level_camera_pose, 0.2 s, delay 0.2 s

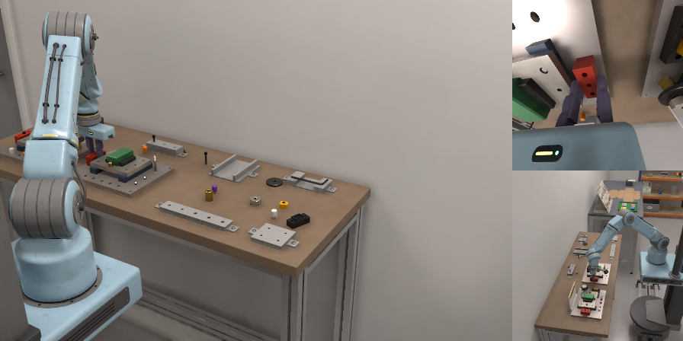R -470 697 1573, 0 100 0, -86 0 51, 23. Base. Camera 743, 0 43 90, 100 0 0
R383674643500600500414500551023 B500500500

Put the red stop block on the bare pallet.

R383674643500600500414500551038
